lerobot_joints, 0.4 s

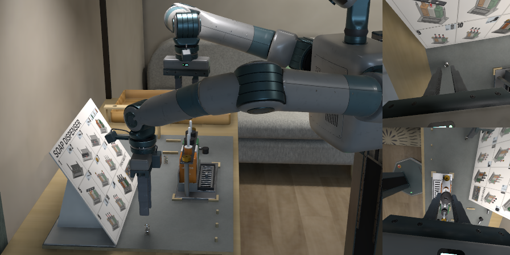R joints 106 33 -86 113 -73 96 -164, 519 -119 1108, 0 0 -100, 91 -42 0, 32. L joints 106 15 -123 78 -67 67 -147, 695 87 933, 0 0 -100, -36 -93 0, 28. Torso joints 702. Base. Camera 932 1351 1661, -26 -89 -37, -96 28 -1
{"right_j1.pos": 106.1, "right_j2.pos": 32.8, "right_j3.pos": -86.2, "right_j4.pos": 112.8, "right_j5.pos": -72.8, "right_j6.pos": 96.1, "right_j7.pos": -164.0, "right_grip.pos": 25, "left_j1.pos": 106.0, "left_j2.pos": 14.9, "left_j3.pos": -122.8, "left_j4.pos": 78.0, "left_j5.pos": -67.5, "left_j6.pos": 66.6, "left_j7.pos": -146.9, "left_grip.pos": 22, "t1.pos": 701.5, "forward.pos": 0.0, "left.pos": 0.0, "turn_left.pos": 0.0}

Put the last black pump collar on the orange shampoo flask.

{"right_j1.pos": 102.3, "right_j2.pos": 34.5, "right_j3.pos": -89.6, "right_j4.pos": 116.7, "right_j5.pos": -77.9, "right_j6.pos": 92.0, "right_j7.pos": -163.0, "right_grip.pos": 0, "left_j1.pos": 106.1, "left_j2.pos": 14.9, "left_j3.pos": -122.8, "left_j4.pos": 78.0, "left_j5.pos": -67.4, "left_j6.pos": 66.6, "left_j7.pos": -146.9, "left_grip.pos": 22, "t1.pos": 700.5, "forward.pos": 0.0, "left.pos": 0.0, "turn_left.pos": 0.0}
